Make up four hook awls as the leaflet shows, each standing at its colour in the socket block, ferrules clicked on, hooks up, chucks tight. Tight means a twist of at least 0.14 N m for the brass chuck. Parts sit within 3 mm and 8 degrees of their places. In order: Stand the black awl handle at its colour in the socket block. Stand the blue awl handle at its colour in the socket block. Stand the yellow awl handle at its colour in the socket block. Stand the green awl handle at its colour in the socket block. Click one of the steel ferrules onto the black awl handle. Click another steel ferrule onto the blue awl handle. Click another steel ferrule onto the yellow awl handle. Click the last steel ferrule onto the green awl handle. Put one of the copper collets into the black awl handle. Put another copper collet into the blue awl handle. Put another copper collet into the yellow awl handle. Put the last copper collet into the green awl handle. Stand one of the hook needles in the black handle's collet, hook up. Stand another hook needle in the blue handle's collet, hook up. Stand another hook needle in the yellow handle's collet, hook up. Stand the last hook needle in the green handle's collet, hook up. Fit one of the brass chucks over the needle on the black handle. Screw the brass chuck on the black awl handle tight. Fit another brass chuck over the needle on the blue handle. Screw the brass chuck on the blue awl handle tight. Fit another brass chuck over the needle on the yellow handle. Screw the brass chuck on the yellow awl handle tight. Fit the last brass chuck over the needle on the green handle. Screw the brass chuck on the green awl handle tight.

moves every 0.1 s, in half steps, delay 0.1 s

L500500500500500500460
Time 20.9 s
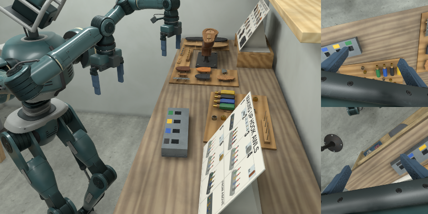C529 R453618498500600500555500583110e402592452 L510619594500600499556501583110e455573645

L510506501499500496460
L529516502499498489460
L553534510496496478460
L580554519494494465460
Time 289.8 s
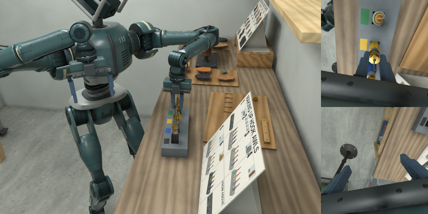C529 R443618477508599488594496535110e368588481 L515662537499600500596501470022e555603600

L500500500500602500500e500502500
L500500500500600500500
L500500500500598500500
L500500500500582500500
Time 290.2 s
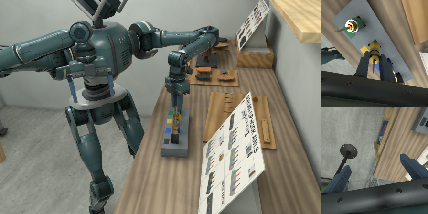C529 R443618477508599488594496535110e368588481 L515662537500600501552501414022e555604600

L500500500500564500500e500500500
L498500499500554500500
L498500499500552500500
L500500500499552502500
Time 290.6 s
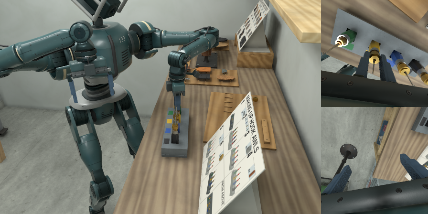C529 R443618477508599488594496535110e368587481 L515662537500600501507501400022e555604600

L500500500499552502500
L500500500500552500500e500500500
L500500500500552500500
L500500500500552500500
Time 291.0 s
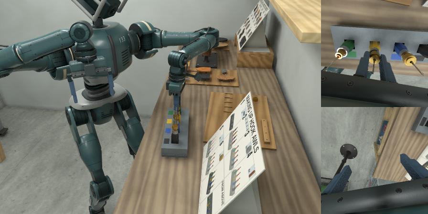C529 R443618477508599488594496535110e368587481 L515662537500600501470501405022e555605600

L500500500500552500500
L500500500500552500500
L501500498500550500500e500498500
L501500498500538500500
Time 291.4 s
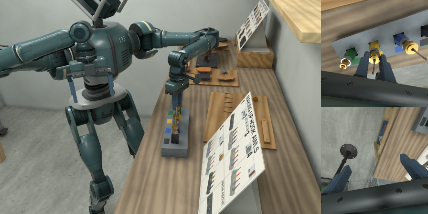C529 R443618477508599488594496535110e368587481 L515662537500600501437501422022e555606600

L501500498500526500500
L501500498500520500500
L500500500500496500500
hold
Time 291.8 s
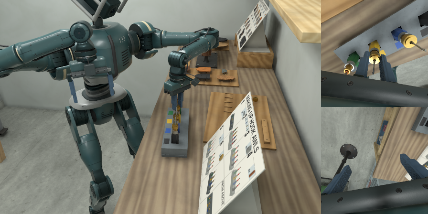C529 R443618477508599488594496535110e368588481 L515662536500600501425501434023e555605600

hold
hold
hold
L500500500500496500500
L500500500500492500500
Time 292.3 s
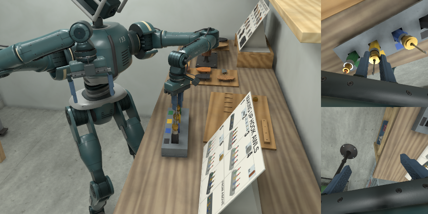C529 R443618477508599488594496535110e368588481 L515662536500600501429501430022e555605600

hold
L500500500500498500515
L500500500500500500513
hold
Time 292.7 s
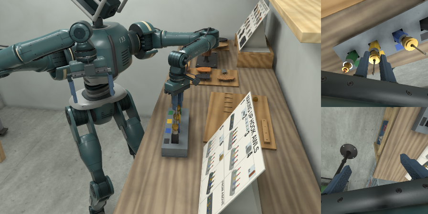C529 R443618477508599488594496535110e368588481 L515662536500600501431501427027e555605600

hold
hold
hold
hold
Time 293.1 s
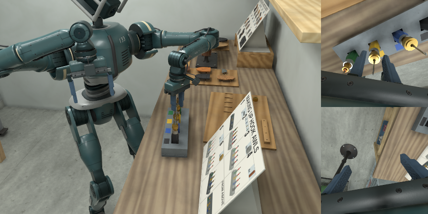C529 R443618477508599488594496535110e368588481 L515662536500600501431501428035e555605600

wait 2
L500490500
L500476500
L500454500
L501438498
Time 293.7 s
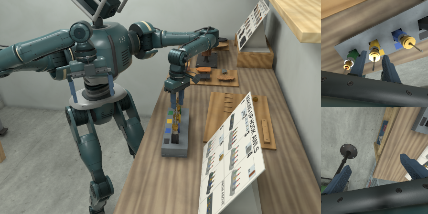C529 R443618477508599488594496535110e368588481 L515658537500600501431501428035e555604600

L504432501
L513436506500498500505e499470512
L536458525500494500500e505478541
L564482544500488500500
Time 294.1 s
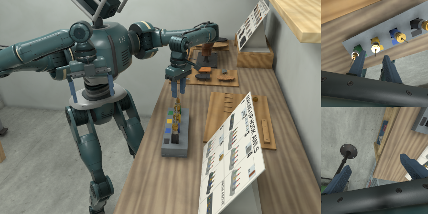C529 R443618477508599488594496535110e368588481 L517645537500600500432501427041e554599601

L589508558500484500500
L606524565500482500500
L617532570502482501500
L622530575500480500500
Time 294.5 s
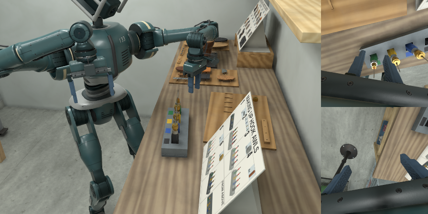C529 R443618477508599488594496535110e368588481 L537647549500600500441500419040e557601618

L617528576500480500500
L613526575501480498500
L613524575501482498500e484510562
L617524576501482498500e482504553
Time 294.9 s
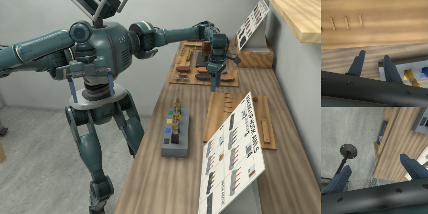C529 R443618477508599488594496535110e368588481 L561653564500600500453500412040e555607637

L616530580501480498500
L614534580500480500500
L611532576500480500500
L608528571501480498500
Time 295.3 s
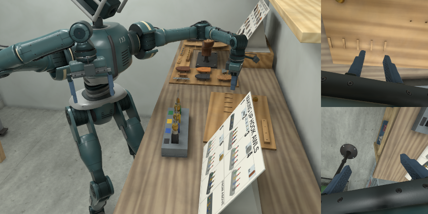C529 R443618477508599488594496535110e368588481 L586659581499600500466500406040e552609647

L609528570501482498500
L611530568501482498500
L596536555501484498500
L572538538501488498500
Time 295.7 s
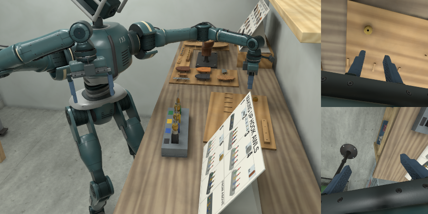C529 R443618477508599488594496535110e368588481 L609665595499600500479500402040e553610646

L541534518501492498500
L518526503
L506514495
hold
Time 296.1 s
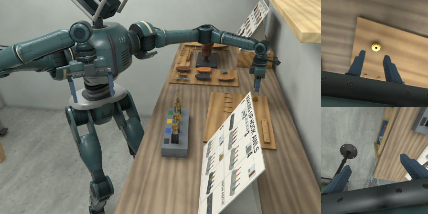C529 R443618477508599488594496535110e368588481 L617672599500600501484501401040e554612640

hold
hold
hold
hold
L501516498
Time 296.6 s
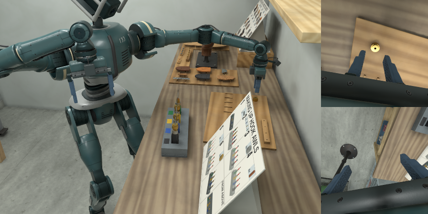C529 R443618477508599488594496535110e368588481 L617672599500600501483501401040e554612640

L501534498e502502494
L501552498e502506492
L502560499
L504552501
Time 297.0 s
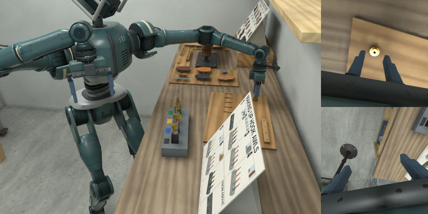C529 R443618477508599488594496535110e368587481 L617680598500600501483501401040e555612639

L502534499
L500516500
L500506500
hold
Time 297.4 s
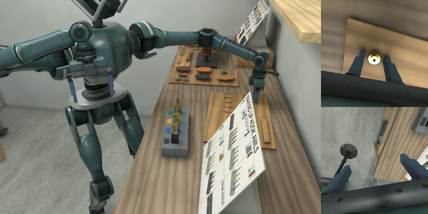C529 R443618477508599488594496535110e368588481 L617686598500600501483501401040e555615637

hold
L500498500500500500472
hold
L500500500
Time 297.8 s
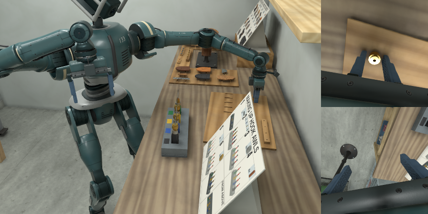C529 R443618477508599488594496535110e368588481 L618686598500600501483501401031e555615637

hold
hold
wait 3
L501492498
L499480498500498500500
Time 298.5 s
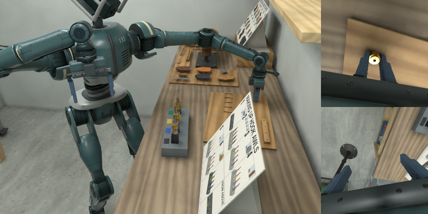C529 R443618477508599488594496535110e368588481 L618686598500600501483501401022e555615637

L489462495500488500500
L473454492500476500500
L452454480500454500500
L434462470500436500500
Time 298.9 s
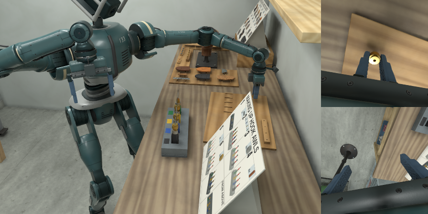C529 R443618477508599488594496535110e368588481 L615680597500600501492501400022e554613640

L419468464500424500500
L413470462499418502500
L411468461499414502500
L412466459499414502500
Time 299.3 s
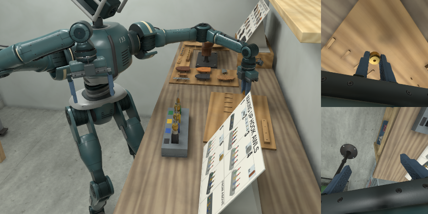C529 R443618477508599488594496535110e368588481 L599672591501600501542500409022e551611649

L409466456499412502500
L406466458499412502500
L407466456499412502500
Re500500500 L407464454499412502500e506488485
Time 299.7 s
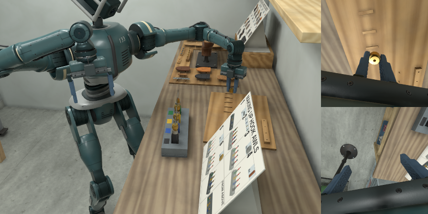C529 R443618477508599488594496535110e368588481 L580665583500600500588500452022e550611652

L408464452499412502500e511486478
L409464454499412502500e510486472
L407466456499410502500
L407466456499410502500
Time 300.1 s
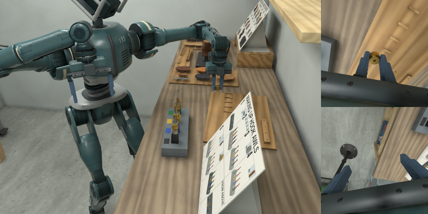C529 R443618477508599488594496535110e368588481 L561658574500600500599500513022e552608648

L405466455499412502500
L406466458499412502500
L412466458499414502500
L415466456499414502500e512472431
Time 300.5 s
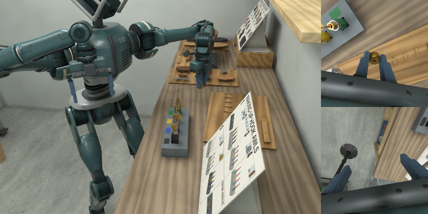C529 R443618477508599488594496535110e368588481 L541650565501600500572500569022e555606638

L416468459499416502500e508468429
L418472461500418500500e506466431
L432486469500430500500e501472440
L450500477499444502500
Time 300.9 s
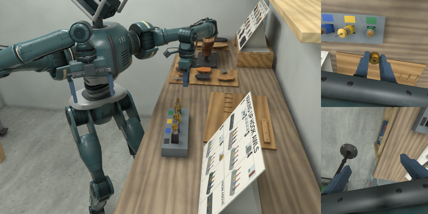C529 R443618477508599488594496535110e368588481 L523644557501600500520500598022e556599624

L474512488499462502500
L490518497500480500500
L498514499
hold
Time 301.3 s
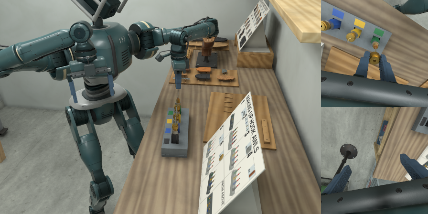C529 R443618477508599488594496535110e368588481 L517645554500600500491500600022e556598617

hold
hold
L501502502499500504500
L501506504498500508500
L500510506
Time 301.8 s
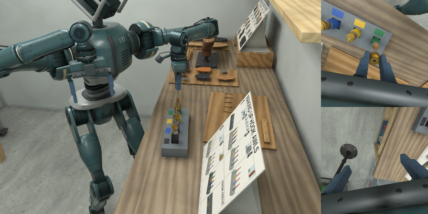C529 R443618477508599488594496535110e368588481 L516646554500600500490500600022e556598618

L501514504
L499524502
L498534499
L501526498
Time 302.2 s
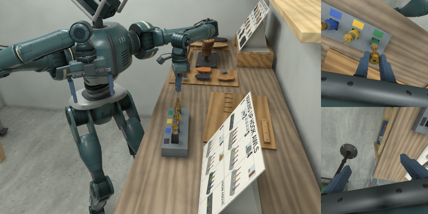C529 R443618477508599488594496535110e368588481 L516649555497600499490501600022e556600620

hold
hold
hold
hold
L499514504
